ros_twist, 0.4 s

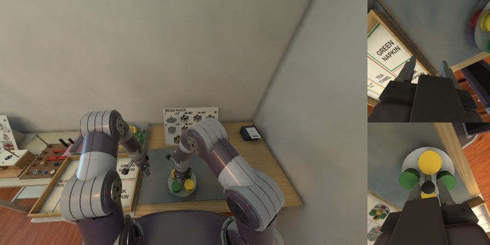R 348 -1 128, 0 0 -100, -90 43 0, 44. L 393 225 133, 0 0 -100, -69 -73 0, 64. Base. Camera 25 -1 864, 72 -2 -69, -3 -100 0

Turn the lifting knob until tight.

right_twist: {linear: {x: 0.001, y: 0.003, z: 0.005}, angular: {x: 0.00, y: 0.00, z: 2.04}}
right_gripper: {position: 0.044}
left_twist: {linear: {x: 0.000, y: 0.000, z: 0.000}, angular: {x: 0.00, y: 0.00, z: 0.00}}
left_gripper: {position: 0.064}
cmd_vel: {linear: {x: 0.000, y: 0.000}, angular: {z: 0.000}}
